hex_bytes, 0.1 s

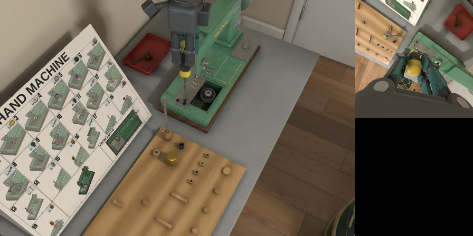R 13 593 593, 1 100 -1, 24 1 97, 28. Base. Camera 840, -1 82 57, 100 1 0

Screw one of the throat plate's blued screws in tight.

7FB7FF8037FB80956DFFF800800800
